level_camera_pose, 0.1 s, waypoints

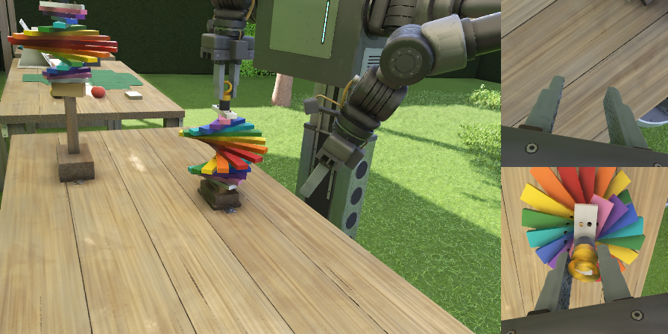R -41 166 878, 0 100 0, 74 0 67, 27. L 140 294 697, -39 91 15, 36 0 93, 42. Base. Camera 427, 3 36 93, 100 -9 0
R490542469500600500574500567027 L535573424461591515536500593042 B500500500

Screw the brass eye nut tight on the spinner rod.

R490541469500600500567500574015 L535573425
